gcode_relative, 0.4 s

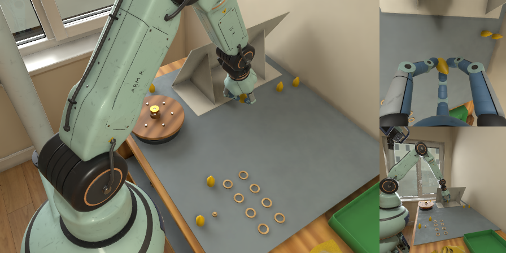R 523 164 144, 36 15 -92, 83 -49 24, 18, tips 0 -18 146, 14 8 146, -14 8 146. Base. Camera 0 -366 844, 33 56 -76, 85 -52 -1

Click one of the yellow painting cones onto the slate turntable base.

G91 G1 X-78.2 Y44.4 Z9.2 A0.1 B0.7 C0.5 S2.8
